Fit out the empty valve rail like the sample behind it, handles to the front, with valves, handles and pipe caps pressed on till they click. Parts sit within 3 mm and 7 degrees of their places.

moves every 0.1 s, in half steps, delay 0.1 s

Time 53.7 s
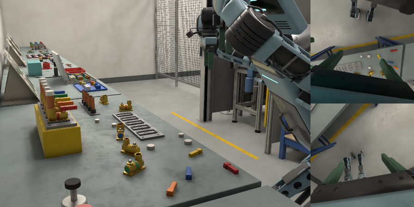C515 R557553594500600500501500600110e574534661 L560529525500600500499500400110e560511457

hold
B501499501
B504495504
B507491509
B511486514
B515482517
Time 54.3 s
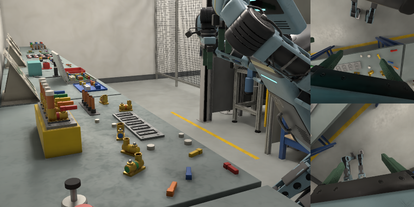C515 R555553595500600500500500600110e571534661 L559529526500600500500500400110e560511458

B519478521
B522474525
B524471528
B526469530
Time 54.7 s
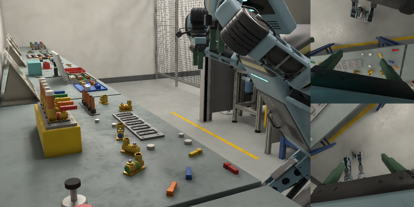C515 R546553598500600500495500600110e556534666 L553529529500600500505500400110e557511462

B528467532
B530465534
B531464535
B531464535
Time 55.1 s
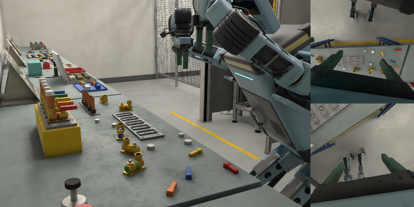C515 R526553602500600500484500599110e532534670 L541529534500600500516500401110e553511468

B531464535
B530465535
B529466534
B528467532
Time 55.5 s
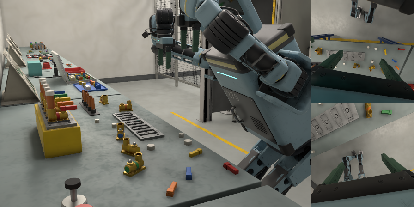C515 R506553604500600500473500596110e505534672 L528529538500600500527500404110e548511473

B526469529
B523473526
B520476523
B517479520
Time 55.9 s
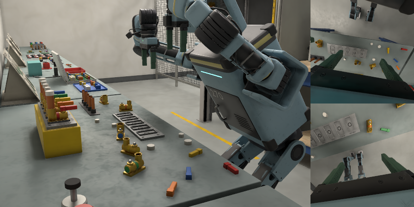C515 R489553604500600500465500594110e482534672 L517529541500600500535500406110e542511478

B514483516
B510488512
B506492508
hold
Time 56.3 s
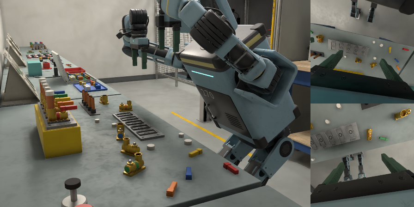C515 R481553604500600500460500592110e469534671 L511529542500600500540500408110e539511480

hold
hold
hold
hold
